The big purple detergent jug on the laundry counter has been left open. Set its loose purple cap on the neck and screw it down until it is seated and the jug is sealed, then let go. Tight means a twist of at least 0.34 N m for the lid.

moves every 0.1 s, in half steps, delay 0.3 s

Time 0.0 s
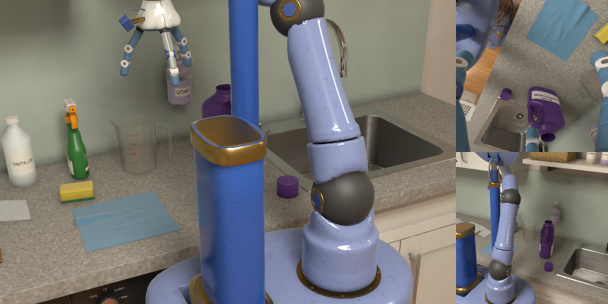C524 R465581545499600501459499591142t500418647i571541647m429541647e531545508

hold
R511508505500494500500t500506500i495497500m505497500
R529522511500486500500t500512500i490494500m510494500
R548536521500478500500t500510500i492496500m508496500
R563546528500472500500t500507502i490494503m510494503
R574550532500468500500t500497500i500500499m500500499
R579552536500468500500t500499499i499500499m501500499
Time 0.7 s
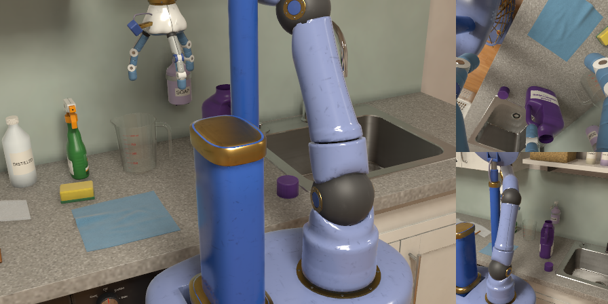C524 R469584547499600501452499588130t500427647i563536647m437536647e533544507

R582556535500468500500t500500498i501501498m499501498
R582558535500466500500t500505501i494496501m506496501
R580558534501466498500t500518502i478487501m522487501
R579558536501468498500t500501500i501501500m499501500
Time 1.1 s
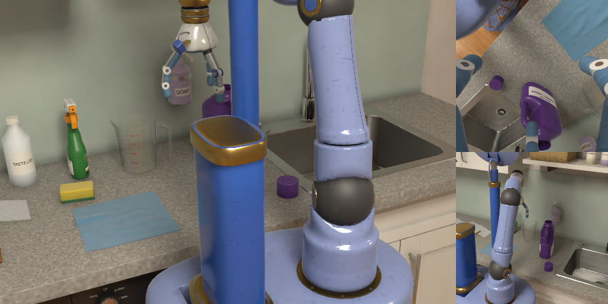C524 R485596555499600500433499574124t500428647i560535647m440535647e542541500

R579560536501468498500
R579560536501468498500
R577560535501468498500
R576564534500466500500i502501499m498501499
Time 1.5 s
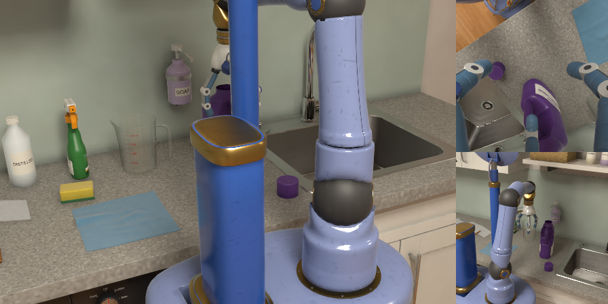C524 R506612565499600500414499551112t500434647i555532648m446532648e547540496

R573570534502466501500
R569576534503468499500
R560580528501468498500
R549584524501468498500
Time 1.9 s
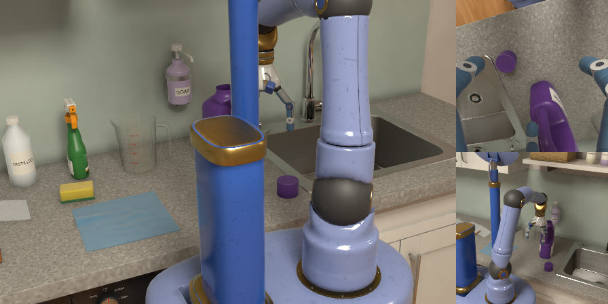C524 R520624572498600499405499531122t500431647i560535647m440535647e549540499

R537582516503468499500
R524578510503468499500
R513564506501470498500
R505550503500476500500
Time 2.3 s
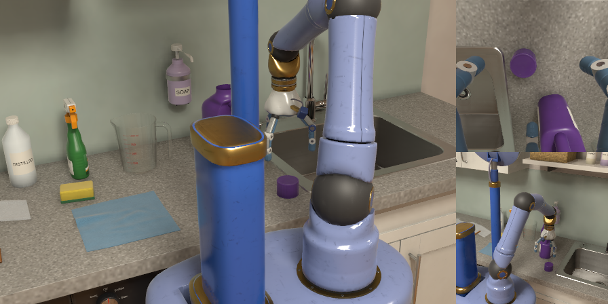C524 R533643578498600499400498506123t500431647i560535646m440535646e555544508

R500530500500486500500
R500510500
hold
hold
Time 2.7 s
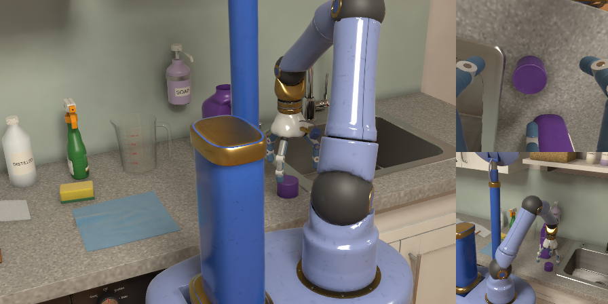C524 R536656580498600499401498485123t500431647i560535646m440535646e560548517

R499520502t500504500i497498500m503498500
R498540506t500510500i492495500m508495500
R499544509t500512500i489494500m511494500
R498538506i489494500m511494500
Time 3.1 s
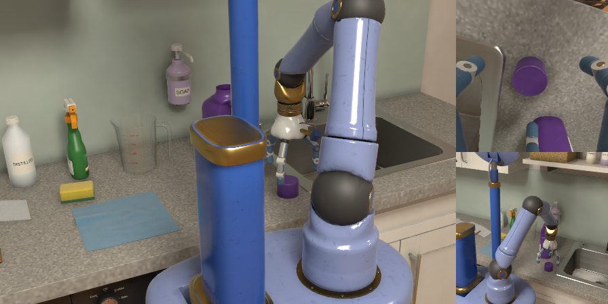C524 R536657580499600499401499485123t500431647i560535646m440535646e560548517

R499530502t500505500i489494500m511494500
R499520502t500503500i489493500m511493500
R500508500t500505500i496497500m504497500
Rt500507500i496497500m504497500
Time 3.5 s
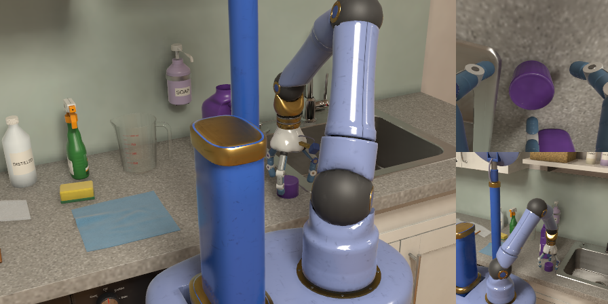C524 R535667581499600499401499485097t500443647i548528646m452528646e561552524

Rt500508500
Rt500501500i494497500m506497500
Rt500510499i482490497m518490497
R498500499t500505500i496498500m504498500
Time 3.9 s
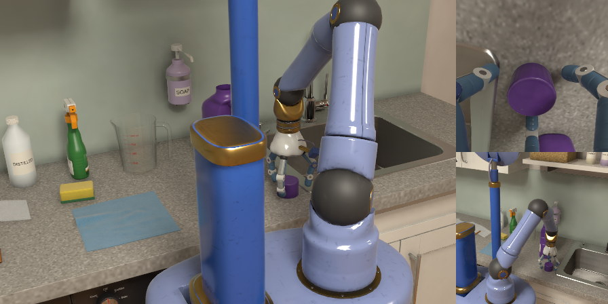C524 R535668581499600499401499485081t500449647i541524646m459524646e561553525

R498502499t500509500i496498501m504497501
R500502500t500511500i502501501m498501501
Rt500512500
R500500500t500507499i497498499m503498499
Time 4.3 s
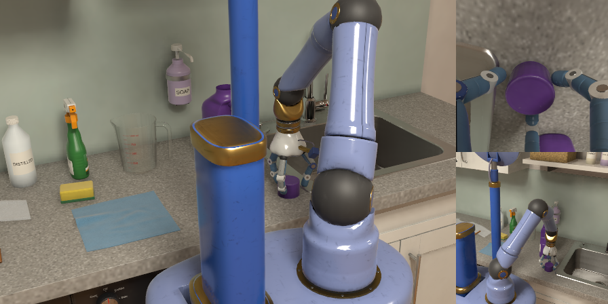C524 R535669581499600499401499485061t500458647i532519646m468519646e561553525

Rt500508497i485491495m516491495
Rt500517493i471483488m529483487
Rt500526488i463479480m537479479
Ri464481480m536480480
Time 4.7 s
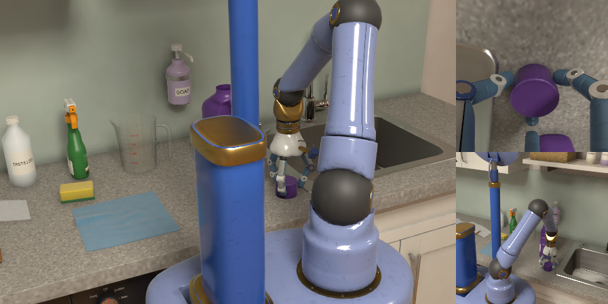C524 R535669581499600499401499485053t500467646i531518646m469518646e561553526

Ri465482481m536481480
hold
R500496500
R500484500e497482498
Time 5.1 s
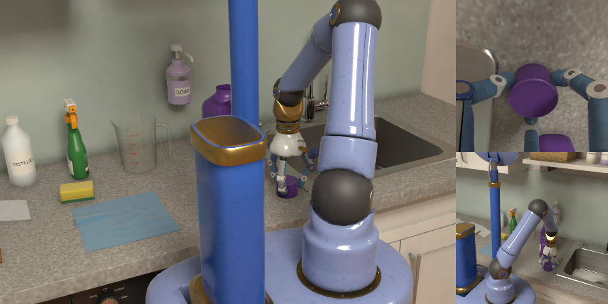C524 R535669581499600499401499485050t500468645i529516646m470516646e561553526

R500470500e496466500
R500466500e499462502
R500472500e500470500
R500484500e501484498
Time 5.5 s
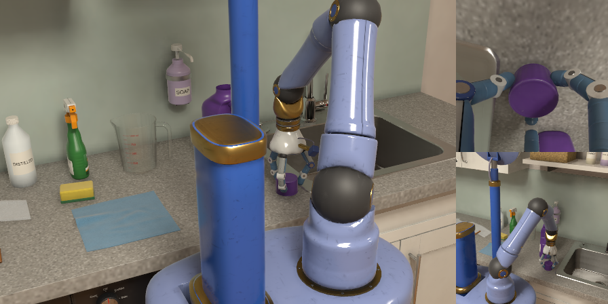C524 R535666582499600499401499485050t500468645i529516646m470516646e560552525

hold
hold
R500478500502490501500
R498452499503478499500
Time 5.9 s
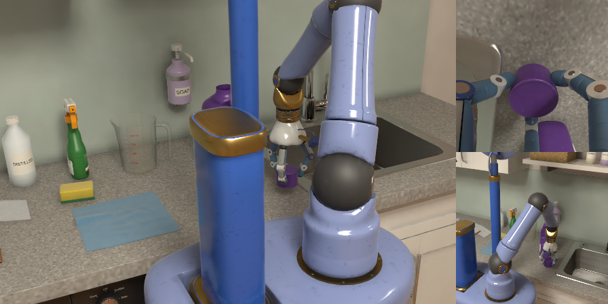C524 R535661582499600499401499485050t500468645i529516646m470516646e560546525

R499434497501470498500
R500422500500466500500
R502410501500464500500
R502400501501462498500
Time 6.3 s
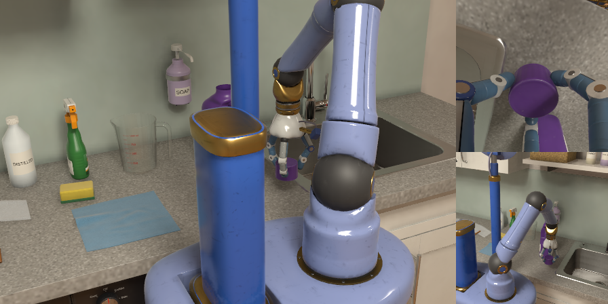C524 R535652581499600500405499470050t500468645i529516646m470516646e560542520

R499398502500462500500
R495398504500464500500i464482481
R489398510500462500500
R482400514500462500500
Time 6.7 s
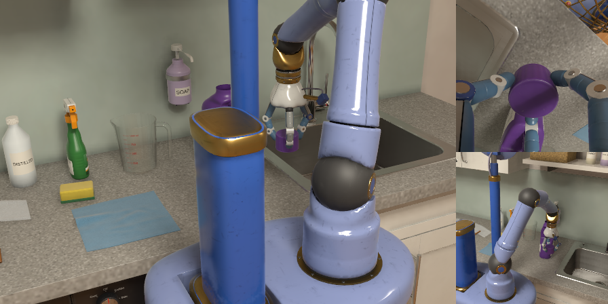C524 R535634582500600502415500448050t500468645i529516646m470516646e560538512

R472404525500462500500
R463412533500464500500
R450424546501462498500
R436440557501462498500
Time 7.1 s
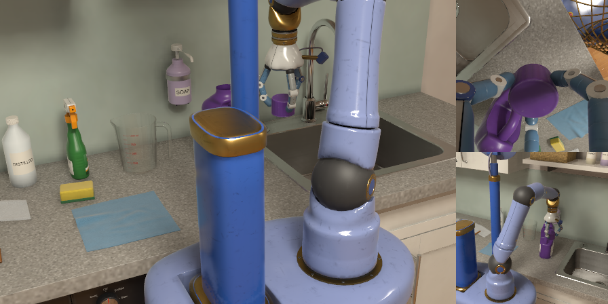C524 R531611584499600502433501426050t500468645i529516646m470516646e558536506

R428458566500462500500
R424476568502464501500
R425486566503464499500
R427490563503462499500
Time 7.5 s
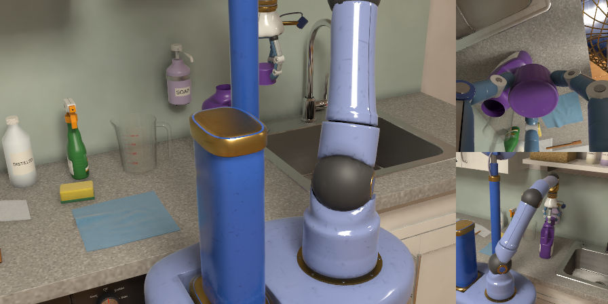C524 R519595595499600503458502409050t500468645i529516646m470517646e558541518

R437498555503462499500
R451506545503464499500
R469512527503470499500
R480518516503478499500t500524490i464483481
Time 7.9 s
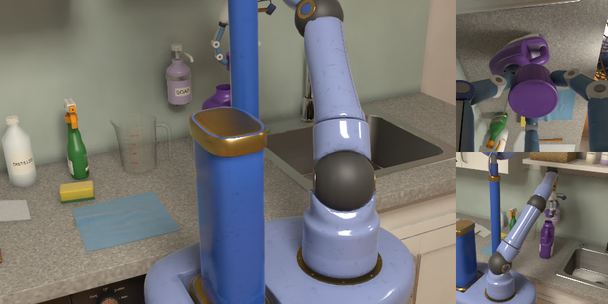C524 R501592610498600503489503401050t500468645i529516646m470517646e540558541

R490514508503488499500
R498510503
R500508500
R500504500
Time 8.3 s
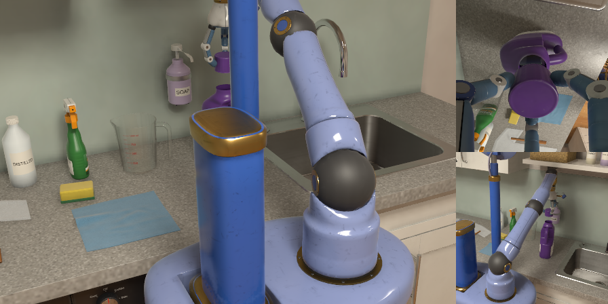C524 R496594614498600504506504400050t500468645i529516646m470517646e533564544

hold
R500500500
hold
hold
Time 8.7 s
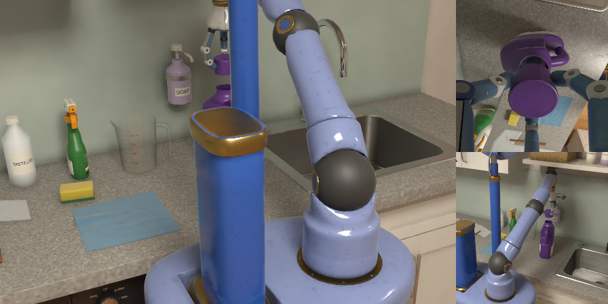C524 R496596614498600504506504400050t500468645i529516646m470517646e534564544

Ri463484481m536479480
R501502498
R503506499498498499500
R502508501496498500500
R499510502
R500510500498500499500
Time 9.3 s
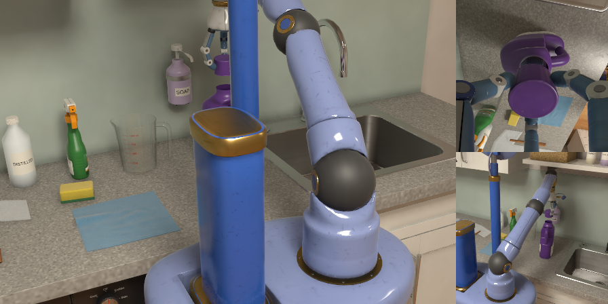C524 R496596614498600504506504400050t500468645i528517646m470516646e535563544

R503508499498500499500
R500510500498500499500i465482481m538481479
R500510500498500499500
R500510500497500498500
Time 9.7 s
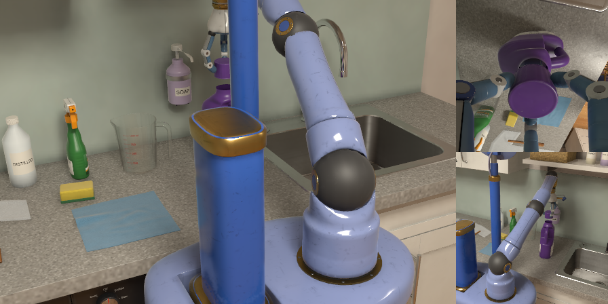C524 R496598614499600502507502400050t500468645i528517646m469516646e534565545

R500510500
R499510502497500501500
R502510501
R500510500
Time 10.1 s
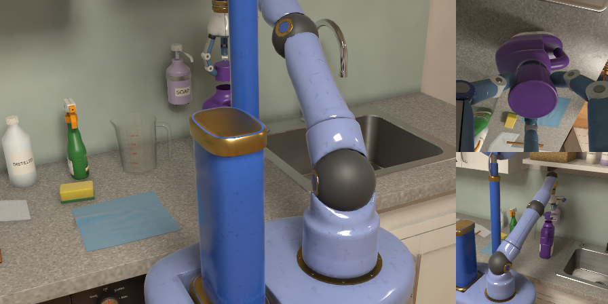C524 R496600614500600500507500400050t500468645i528517646m469516646e534566546

R500510500
R500510500
R500510500
R500508500
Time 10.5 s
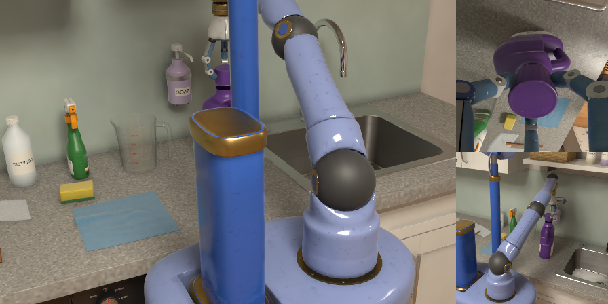C524 R496603614500600499507499400050t500468645i528517646m469516646e535567546

R501508498
R500508500
R500510500
R501510498
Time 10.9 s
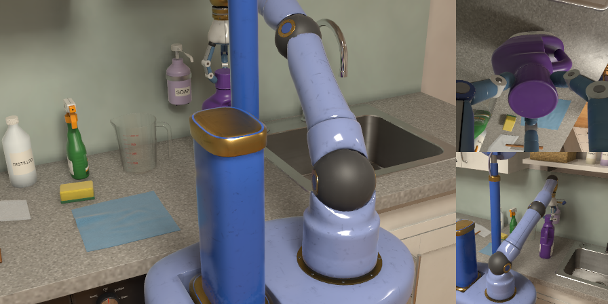C524 R496605615500600499507499400050t500468645i528517646m469516646e536566546

R503510499
R500500500
hold
hold
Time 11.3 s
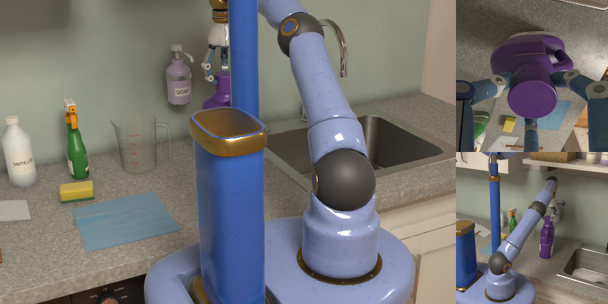C524 R496607614499600499507499400050t500468645i528516646m469516646e537566546

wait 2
R502500501
R502500501500504500500t499524490i466482481m538481478
R500506500501524498500
R500512500501546498500
